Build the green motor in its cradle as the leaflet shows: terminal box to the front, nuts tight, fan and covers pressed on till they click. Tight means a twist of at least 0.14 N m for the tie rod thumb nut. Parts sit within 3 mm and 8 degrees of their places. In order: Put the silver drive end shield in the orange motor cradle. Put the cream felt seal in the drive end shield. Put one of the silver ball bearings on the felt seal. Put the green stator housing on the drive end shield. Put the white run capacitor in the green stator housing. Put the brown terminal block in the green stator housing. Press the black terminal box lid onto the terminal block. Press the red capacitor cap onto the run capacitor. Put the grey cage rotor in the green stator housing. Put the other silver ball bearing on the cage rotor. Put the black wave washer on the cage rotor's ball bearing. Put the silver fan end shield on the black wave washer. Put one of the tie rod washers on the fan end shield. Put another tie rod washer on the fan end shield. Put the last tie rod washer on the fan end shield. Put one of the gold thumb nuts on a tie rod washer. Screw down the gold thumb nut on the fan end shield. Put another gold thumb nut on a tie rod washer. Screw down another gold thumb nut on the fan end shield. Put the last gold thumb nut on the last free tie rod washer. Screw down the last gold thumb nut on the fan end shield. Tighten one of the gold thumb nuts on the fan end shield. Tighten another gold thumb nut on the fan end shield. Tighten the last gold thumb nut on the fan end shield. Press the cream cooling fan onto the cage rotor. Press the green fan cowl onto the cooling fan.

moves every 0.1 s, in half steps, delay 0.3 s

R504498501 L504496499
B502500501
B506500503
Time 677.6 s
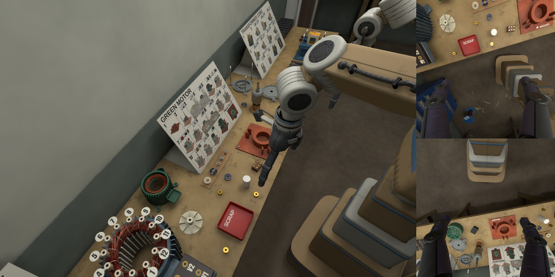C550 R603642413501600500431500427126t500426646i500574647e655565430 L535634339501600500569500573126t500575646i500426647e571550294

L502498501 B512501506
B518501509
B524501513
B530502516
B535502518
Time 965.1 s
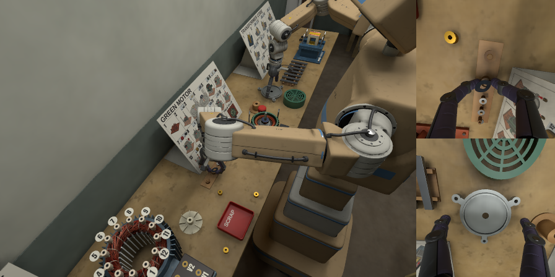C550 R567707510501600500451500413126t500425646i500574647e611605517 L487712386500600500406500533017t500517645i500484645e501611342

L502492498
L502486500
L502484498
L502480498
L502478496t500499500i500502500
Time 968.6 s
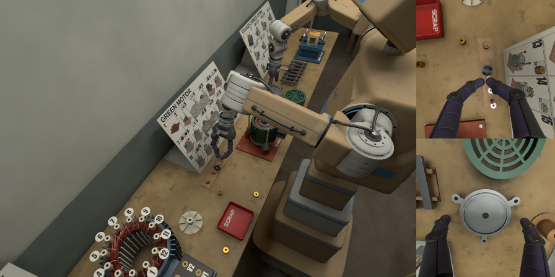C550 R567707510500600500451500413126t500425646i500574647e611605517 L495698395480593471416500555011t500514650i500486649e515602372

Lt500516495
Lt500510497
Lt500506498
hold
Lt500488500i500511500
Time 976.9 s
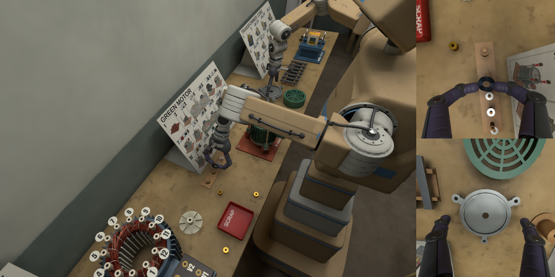C550 R567707510500600500451500413126t500425646i500574647e611605517 L490709389480594471416500555022t500521630i500482630e512609369

L508480500508494496500
L510468502514490494500
L512460502518486492500
L514456502520484490500
L516454502522486488500
L518456504520486490500
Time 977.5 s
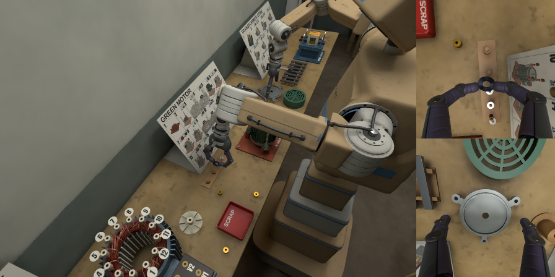C550 R567707510500600500451500413126t500425646i500574647e611605517 L491705390485596476414499550022t500521630i500482630e510606365

L518458504520486490500
L516462504518486490500
L512466502516488492500
L510474500512492494500
L508482500508494494500t500496498
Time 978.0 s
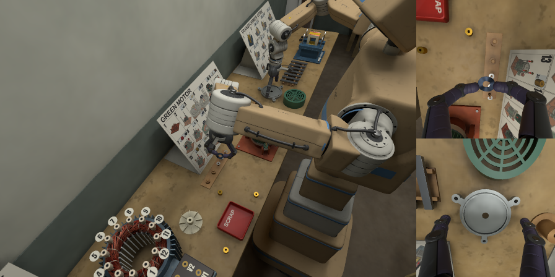C550 R567707510500600500451500413126t500425646i500574647e611605517 L496693392496600494407498537022t500521630i500482630e504597349

L504490498504496496500
hold
L502498498
hold
L504496498
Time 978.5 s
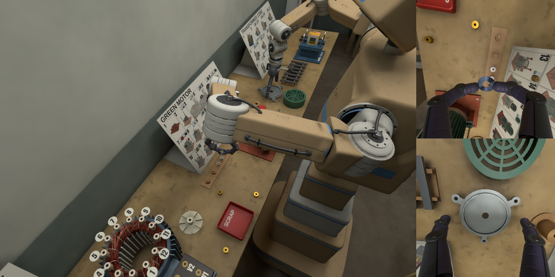C550 R567707510501600500451500413126t500425646i500574647e611605517 L497690392500600500405500533022t500520630i500481630e502596344

L510488504
L520476512
L534464520
L542452525
L546448529e516466528
L548448531e522456532
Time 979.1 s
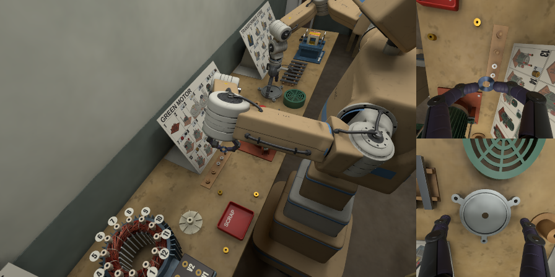C550 R567707510501600500451500413126t500425646i500574647e611605517 L501686395500600500406500533022t500520630i500481630e503593346

L548448531e526452534
L550446529e528458532
L550454529e524470530
L552462531e528470534
L557472535e535470542
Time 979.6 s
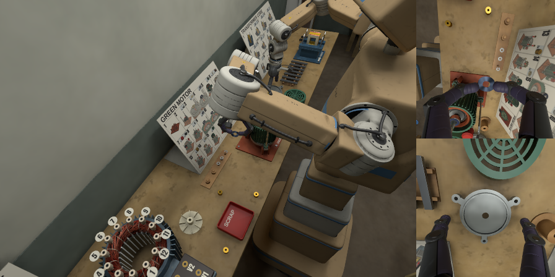C550 R567707510501600500451500413126t500425646i500574647e611605517 L513672403499600500405499533022t500520630i500481630e509582353

L561486539e535484546
L565494543
L565496543
L563498543
L559500541
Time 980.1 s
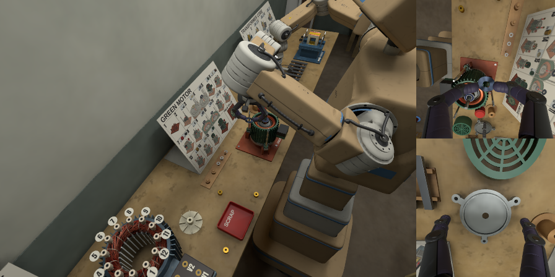C550 R567707510500600500451500413126t500425646i500574647e611605517 L528667414500600500405500533022t500520630i500481630e518577364

L553502535
L542504525
L526512514502500500500
L510518502
L502514496
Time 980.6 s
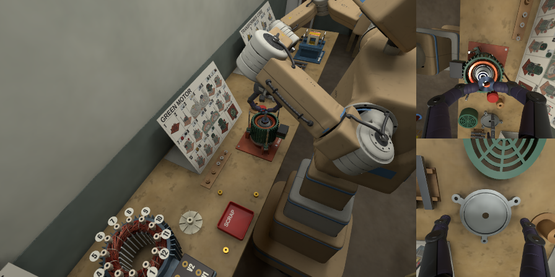C550 R567707510500600500451500413126t500425646i500574647e611605517 L541667424500600500406500533022t500520630i500481630e525578374

hold
hold
hold
L500500498
L498502498
L498506496
